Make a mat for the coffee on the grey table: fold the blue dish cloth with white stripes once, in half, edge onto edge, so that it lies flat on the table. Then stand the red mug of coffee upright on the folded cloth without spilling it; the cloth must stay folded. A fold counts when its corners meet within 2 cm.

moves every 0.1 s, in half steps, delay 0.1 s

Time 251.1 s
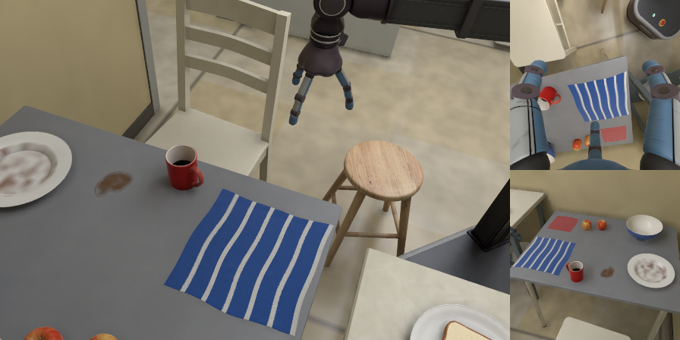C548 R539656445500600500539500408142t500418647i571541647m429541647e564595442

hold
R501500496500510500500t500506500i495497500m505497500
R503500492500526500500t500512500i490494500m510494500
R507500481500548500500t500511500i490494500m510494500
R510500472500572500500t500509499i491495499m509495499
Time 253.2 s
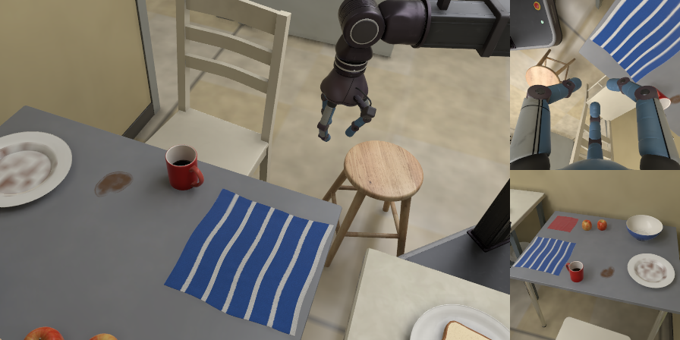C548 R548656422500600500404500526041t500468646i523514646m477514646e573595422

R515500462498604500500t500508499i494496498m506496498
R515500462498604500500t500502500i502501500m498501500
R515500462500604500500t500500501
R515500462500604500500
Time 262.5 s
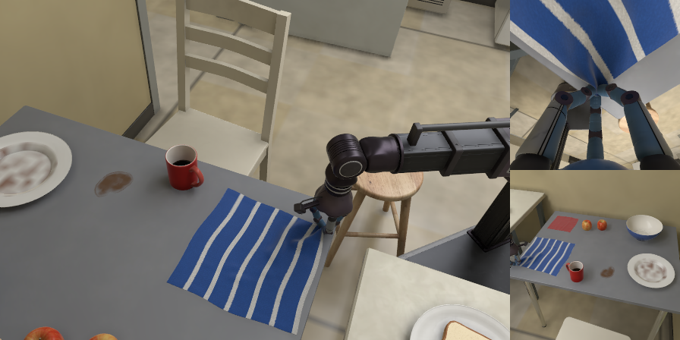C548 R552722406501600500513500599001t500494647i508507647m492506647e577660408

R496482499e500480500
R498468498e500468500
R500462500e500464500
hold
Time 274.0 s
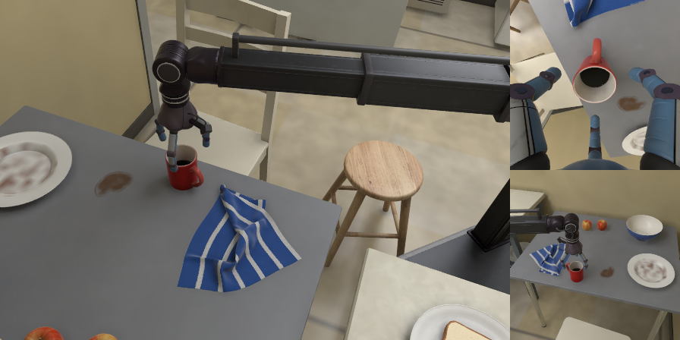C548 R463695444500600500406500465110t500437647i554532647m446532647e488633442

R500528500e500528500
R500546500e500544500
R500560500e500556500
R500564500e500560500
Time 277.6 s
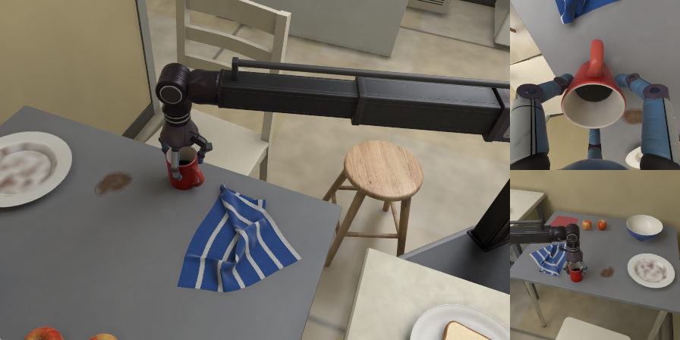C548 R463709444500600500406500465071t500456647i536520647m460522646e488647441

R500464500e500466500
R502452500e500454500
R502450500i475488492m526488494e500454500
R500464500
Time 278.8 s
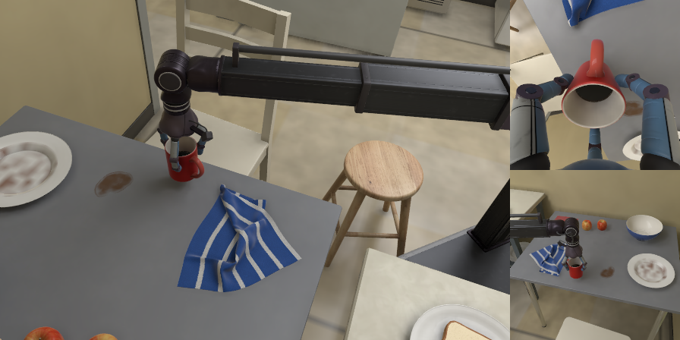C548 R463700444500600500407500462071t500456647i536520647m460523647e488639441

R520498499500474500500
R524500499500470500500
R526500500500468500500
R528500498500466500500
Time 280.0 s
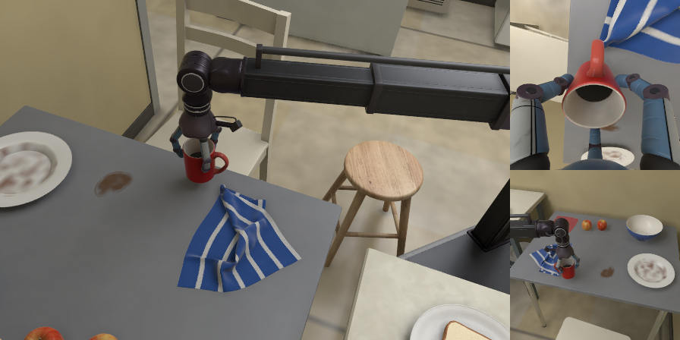C548 R475700443500600500440500420071t500457647i536521647m460523647e500639441

R528498500500466500500
R528498500500466500500
R528500498500466500500
R528500498500466498500
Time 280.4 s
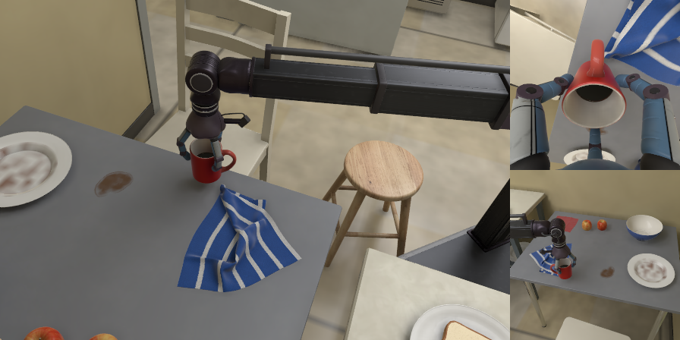C548 R479700443500600500453500412071t500457647i536521647m460523647e504639441

R526500498500468498500
R522498499500472500500
R516498500500478500500
R512498498500484500500
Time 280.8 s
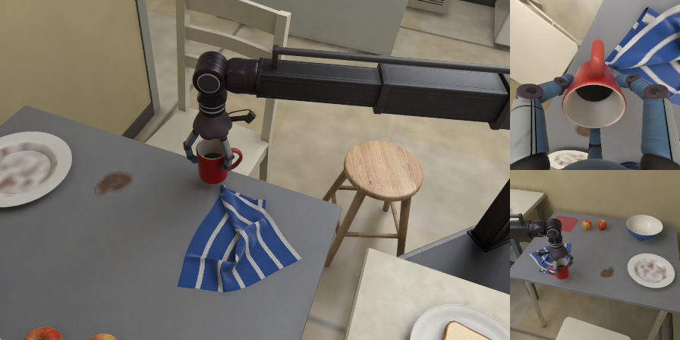C548 R483700443500600500469500405071t500457647i536521647m460523647e507639441

R508500499
hold
R502500500500498500500
hold
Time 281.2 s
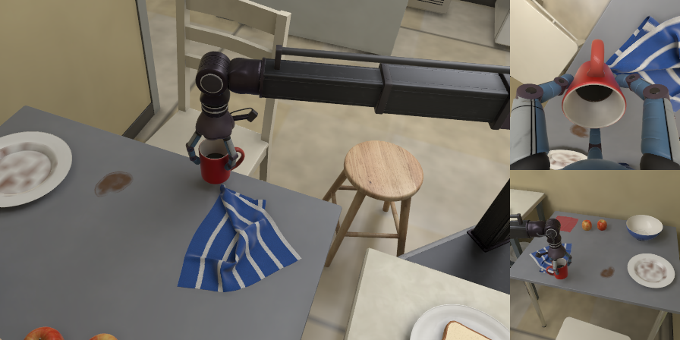C548 R484700443500600500474500403071t500457647i536521647m460523647e509639441

hold
hold
R502504500e502506500
R502514500e502518500
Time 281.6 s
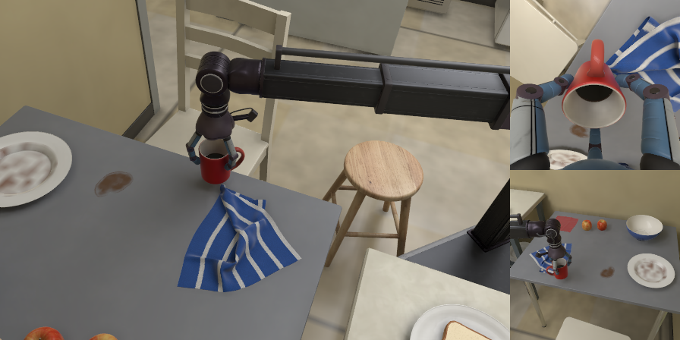C548 R484700443500600500474500403071t500457647i536521647m460523647e509639441

R502528500e502530500
R500532500e500536500
R500526500e500528500
Rm527489493e500516500
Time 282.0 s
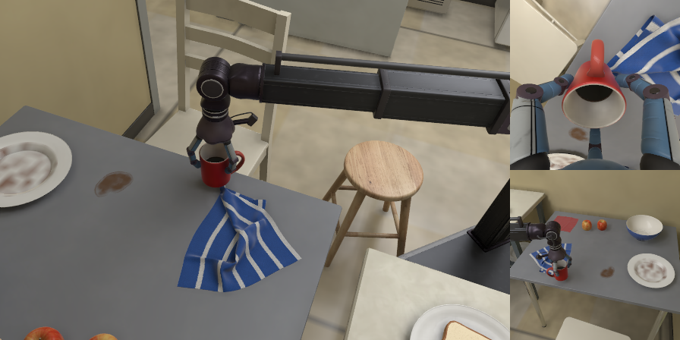C548 R484704443500600500474500403071t500457647i536521647m460523647e509642441

hold
hold
hold
hold
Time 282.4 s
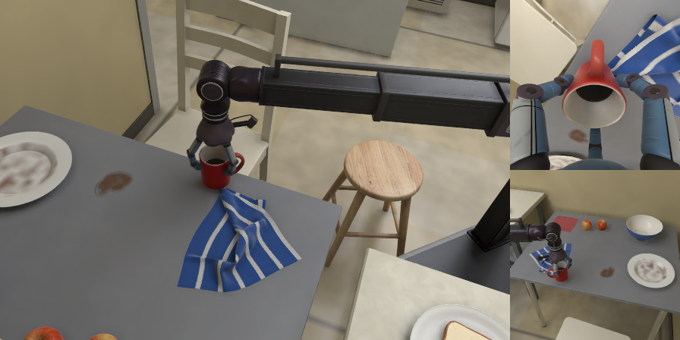C548 R484705443500600500474500403071t500457647i536521647m461523647e509644441

hold
R500502500
hold
R500506500e500508500
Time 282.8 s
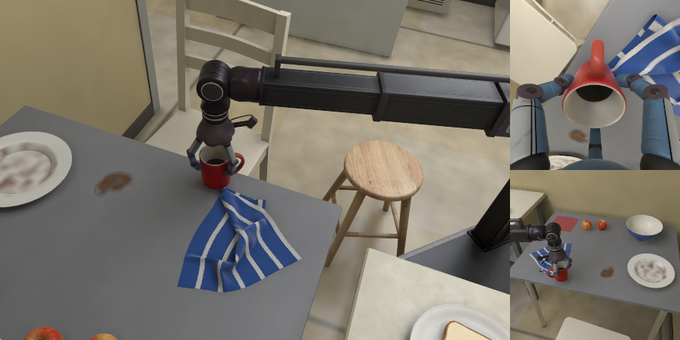C548 R484705443500600500474500403071t500457647i536521647m461524647e509644441

R500506500i473490492e500510500
R500508500e502512500
R500510500e502512500
R500510500e502514500
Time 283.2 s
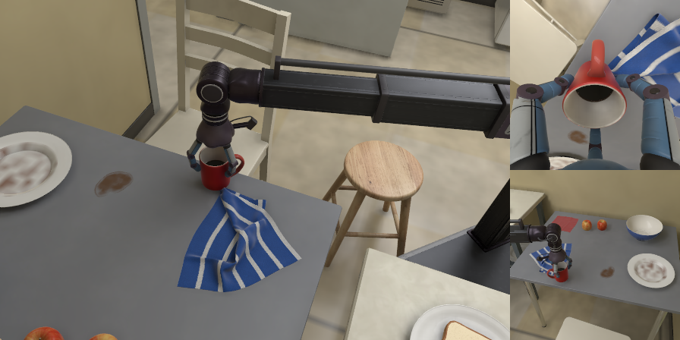C548 R484707443500600500474500403071t500457647i536522647m461524647e509645441

R500512500e502516500
R502512500e502516500
R502512500e502516500
R502512500t500516496i473488491m526490493e502516500
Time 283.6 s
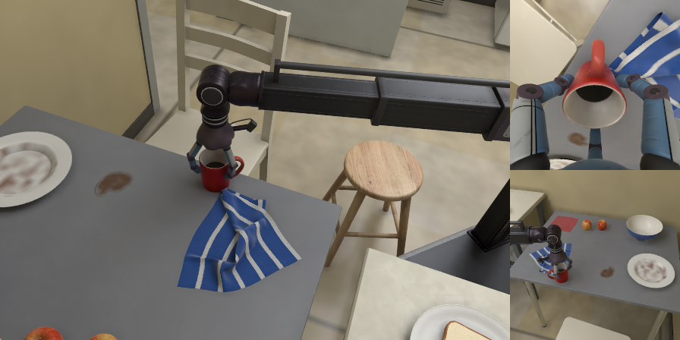C548 R484709443500600500474500403071t500457647i536522647m460524647e509647441

R500496500e500496500
Rt500516496i477485492m524485493e500494498
hold
hold
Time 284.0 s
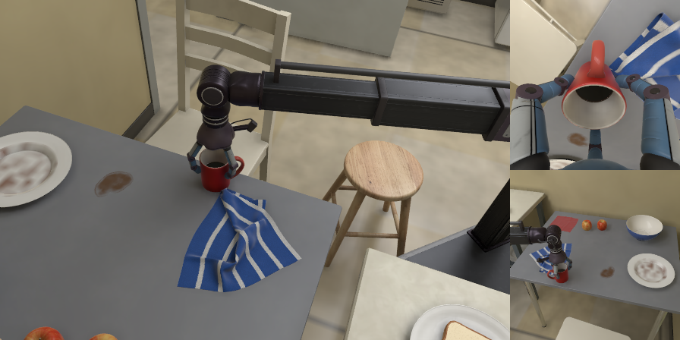C548 R484709443500600500475500403071t500457646i536521646m460523647e509647441

hold
R500500500t500509498i488493497m513493498
Rt500501500i499500500m501500500
Rt500499500i501501500m499501500
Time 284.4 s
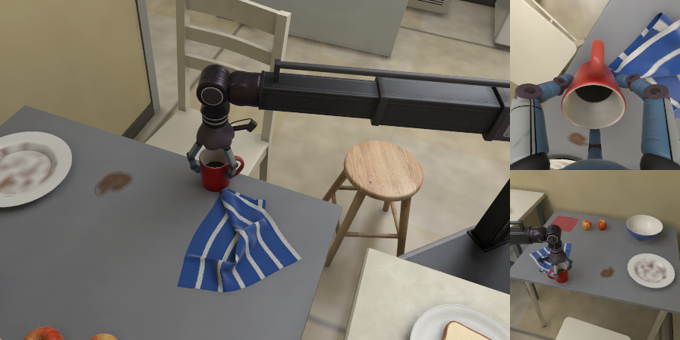C548 R484708443500600500474500403072t500456646i536521646m460523647e509647441

Rt500499500i501501500m499501500
Rt500498500i501501500m499501500
Rt500498500i502501500m498501500
Rt500492500i509505500m493504500
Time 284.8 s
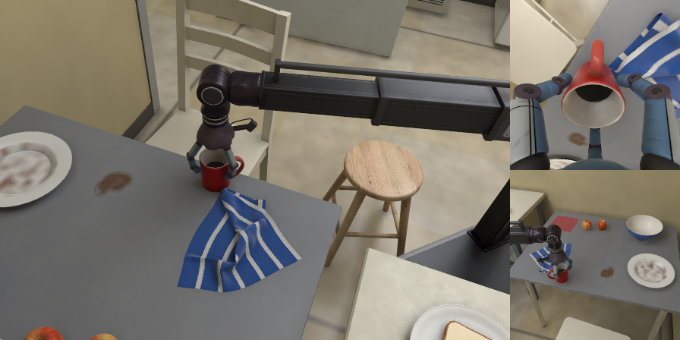C548 R484708443500600500474500403077t500453646i538523647m457525647e509647441

Rt500487500i513507500m489506500
Rt500485500i515508500m488507500
Rt500490500m493504500
hold
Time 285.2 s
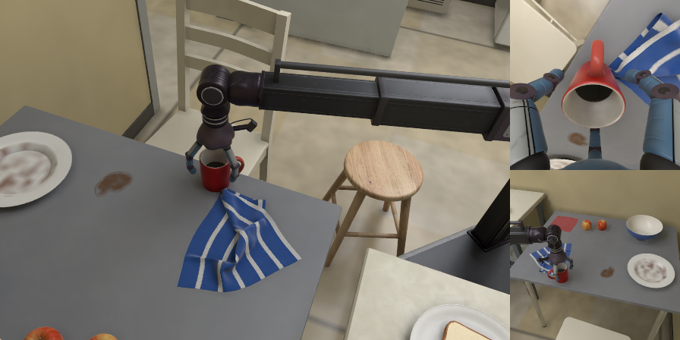C548 R484708443500600500474500403108t500438647i553531647m446531647e509647441

Rt500499500
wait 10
R500496500
R500482500e500482500
R500464500e500464500
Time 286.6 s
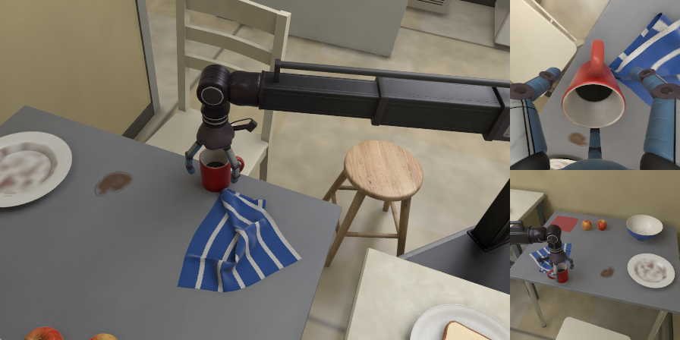C548 R484708443500600500474500403110t500437647i555532647m445531647e509647441

R500446500e500450500
R500436500e500442500
R500436500e500438500
R500444500e500444500
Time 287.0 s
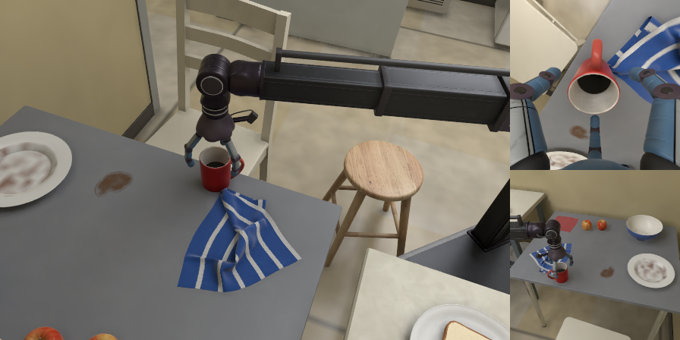C548 R484700443500600500474500403110t500437647i555532647m445531647e509640441

hold
R500482500
hold
hold
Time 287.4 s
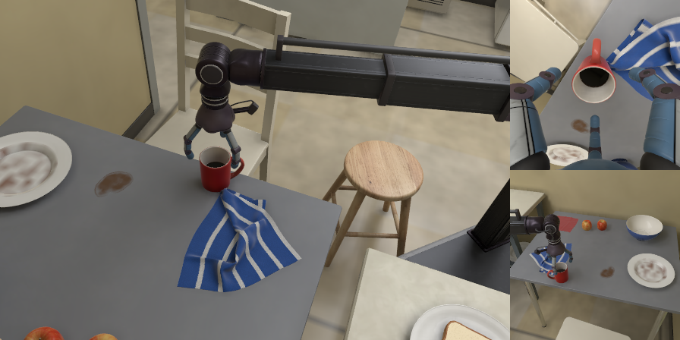C548 R484695443500600500474500403110t500437647i555532647m445531647e509633441

R516498482500514500500t500503500i498499500m501500500
R533498459500532500500t500509500i493496500m506497500
R559498427500556500500t500512500i490494500m509495500
R578500404500576500500i490494500m509494500
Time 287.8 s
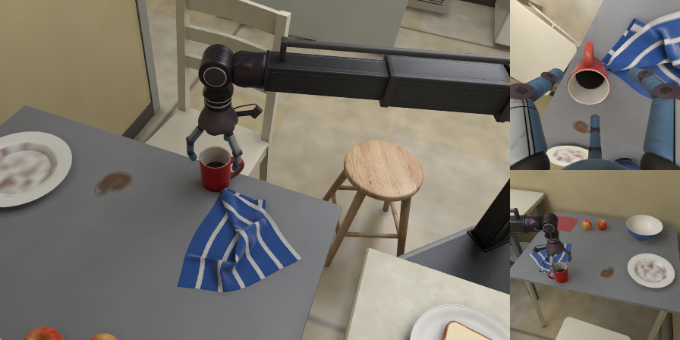C548 R487695440500600500466500406101t500443647i551529647m448530647e511633439

R592500390500588500500t500505500i490494500m510494500
R599500383500594500500t500503500i490494500m510494500
R601500381500596500500t500504500i490494500m510494500
R600500379500598500500t500506500i490494500m511494500
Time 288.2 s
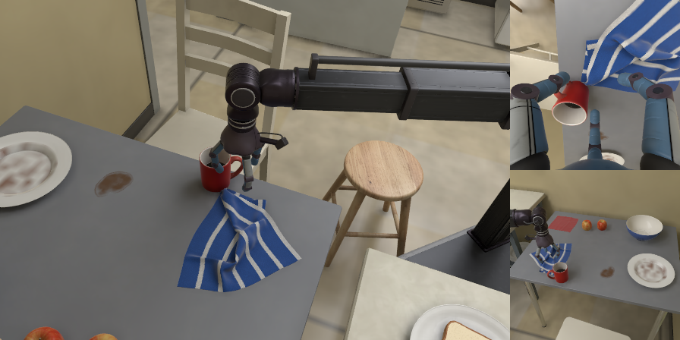C548 R501695423500600500427500432077t500450647i539522647m460523647e524633425

R600500379500598500500t500511500i489494500m511494500
R602500379500598500500t500512500i491495500m510494500
R603500381498598500500t500512500i495497500m505497500
R599500383498596500500t500502499m502499499
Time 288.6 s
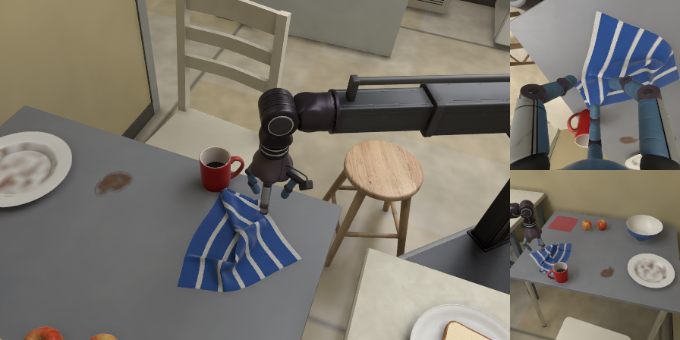C548 R517695404500600501402500478051t500463647i527516647m472516647e540633408

R585500399498584500500t500504499i492496498m508496498
R568500420500566498500t500502500i499499500m502499500
R543500450500542498500t500504500
R522500473t500504501
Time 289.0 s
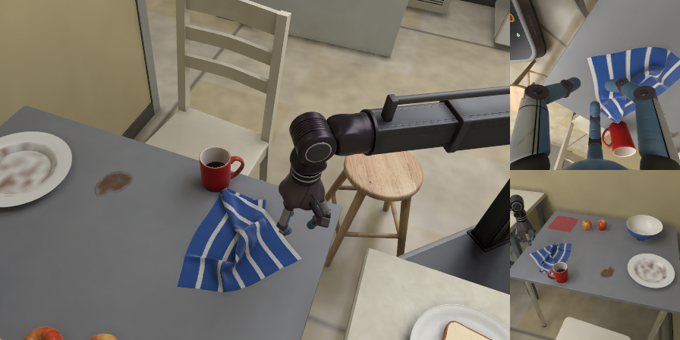C548 R531695387500600500403500524042t500468646i524514646m476514646e555633392

Rt500502500i497498499m503498499
Rt500507498i490495496m510494496
Rt500501500i501501500m499501500
hold
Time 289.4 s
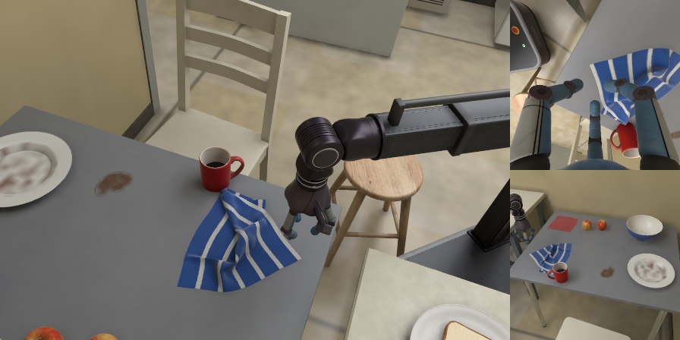C548 R532695386500600500404500527031t500473645i519511645m481511645e556633391

hold
R500508500e502508502
R500522500e502522502
R500542500e502538502
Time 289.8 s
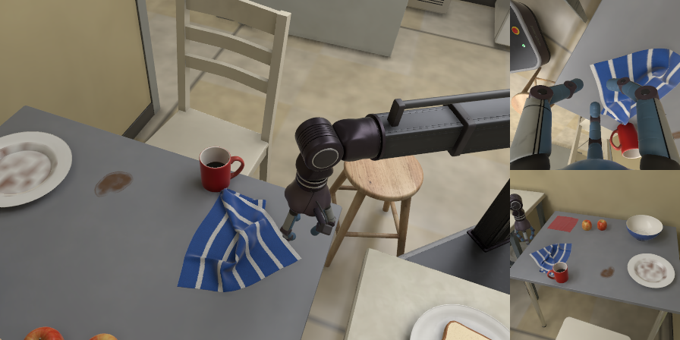C548 R532695386500600500404500527041t500471646i525514646m475515646e556633391

R500560500e502552502
R500572500e502560502
R500576500e502562500
R500574500e502562500
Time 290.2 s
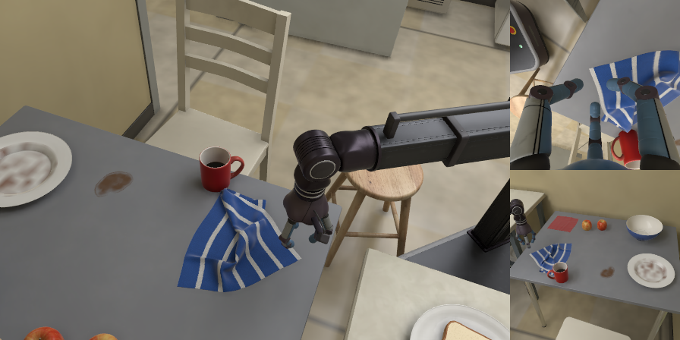C548 R532703386500600500404500527041t500471646i525514646m475515647e556640391

R500574500e502562500
R500574500e502562500
R500568500e502562500
R500554500e502554500
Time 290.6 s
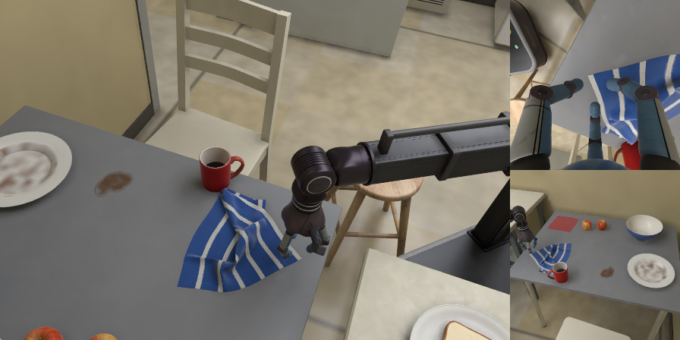C548 R532713386500600500404500527041t500471646i525514646m475515647e556650391

R500536500e502536500
hold
hold
hold
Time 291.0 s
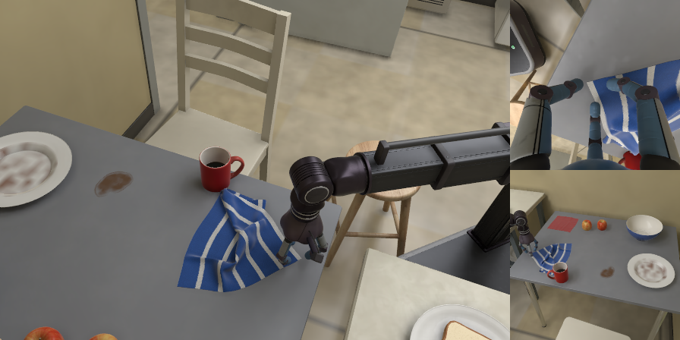C548 R532719386500600500404500527041t500471646i525514646m475515647e556657391

hold
R496500503500498500500
R495500505500496500500
hold
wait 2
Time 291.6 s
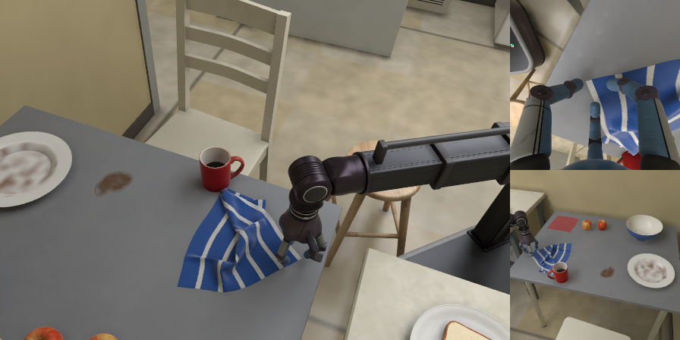C548 R531719387500600500403500526041t500471646i525514646m475515647e556657391

hold
R500502500
R500512500e502512502
R500520500e502520502
R500520500e502520502
hold
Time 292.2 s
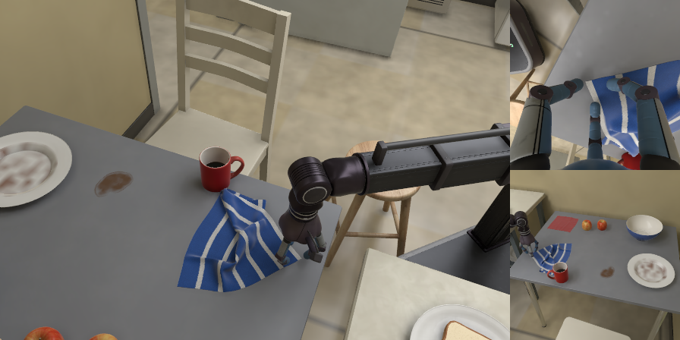C548 R531720387500600500403500525041t500471646i525514646m475515647e556659392

hold
hold
hold
R498500500t500505500i496498500m504497500
R496500503
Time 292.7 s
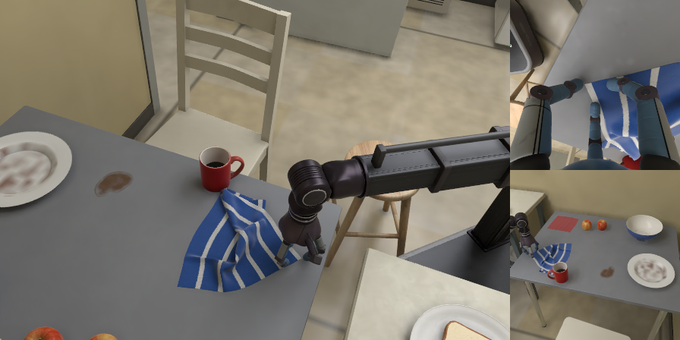C548 R531722387500600500403500525041t500471646i525514646m475515646e556660392

R494500503t500505500
R492500503t500505500i497498500m504498500
R492500503t500505500i497498500m504498500
R492500503t500505500i497498501
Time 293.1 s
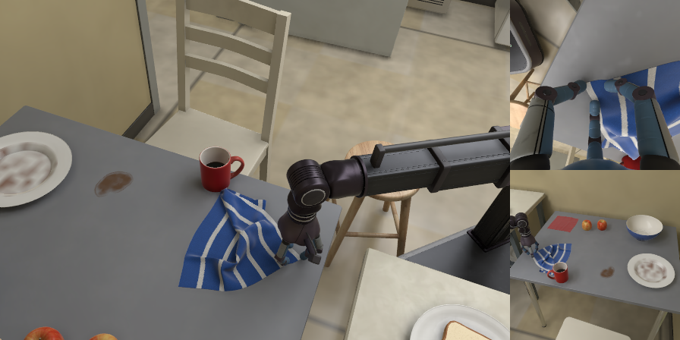C548 R531722387500600500403500525031t500477647i521512646m479511646e555660392

R493500505t500505500i497499501m504498501
R493500505t500505500i497499501
R493500505t500505500i496498500m504498500
R492500503t500505500i496498500m504498500
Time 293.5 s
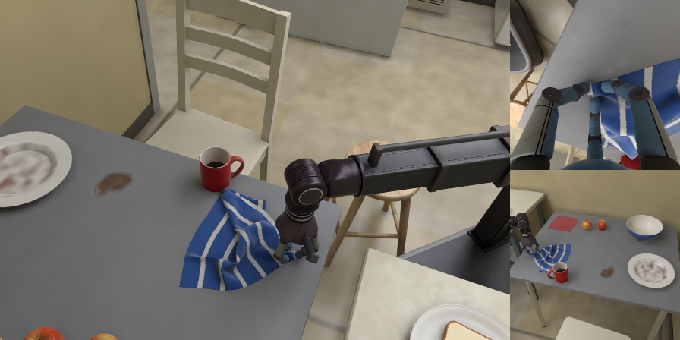C548 R529722388500600500403500525018t500485647i517509646m485508647e554660392

R492500503t500505500i496498500m504498500
R492500503t500505500i497499500m504498500
R492500503t500505500i497499500m504498500
R492500503t500505500i497499501m504498501
